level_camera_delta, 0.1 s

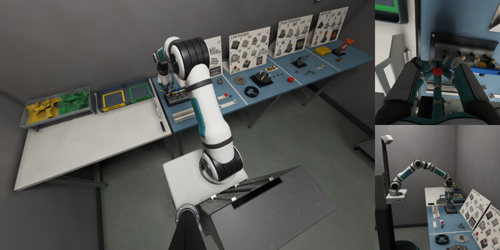R -148 671 679, 0 100 0, 92 0 -40, 20, tips 0 -17 147, 17 -6 146, 11 15 146, -11 15 147, -17 -5 146. Base. Camera 783, 0 87 50, 100 0 0

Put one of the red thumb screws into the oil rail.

R501501499500541500486t500503498i496502498m497497497r503495498l505502498 B500500500
